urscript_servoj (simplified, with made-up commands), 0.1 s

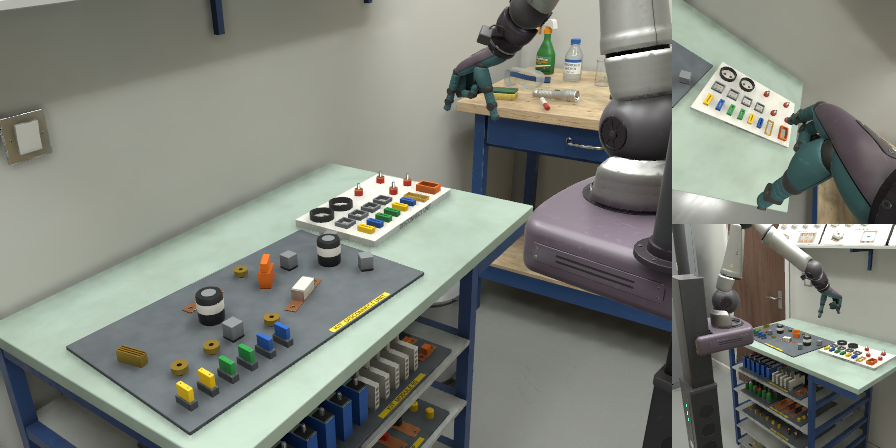R joints 21 16 -14 112 52 30 -74, 487 -187 281, 0 0 -100, 100 0 0, 72, tips 15 -12 123, 15 106 124, 6 44 74, -10 40 67, -21 39 59. Torso joints 830. Base. Camera -314 942 654, 67 -62 -41, -69 -72 -4
servoj([0.3605, 0.2839, -0.2430, 1.9515, 0.9006, 0.5204, -1.2867])
rq_move(64)
set_thumb([0.015, -0.012, 0.123])
set_index([0.015, 0.106, 0.124])
set_middle([0.006, 0.044, 0.074])
set_ring([-0.010, 0.040, 0.067])
set_little([-0.021, 0.039, 0.059])
set_torso([0.830])
set_base([0.000, 0.000, 0.0000])

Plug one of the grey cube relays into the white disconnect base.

servoj([0.3597, 0.2824, -0.2438, 1.9524, 0.8987, 0.5207, -1.2851])
rq_move(65)
set_index([0.016, 0.106, 0.124])
set_little([-0.022, 0.039, 0.059])
set_base([0.048, -0.020, 0.0747])
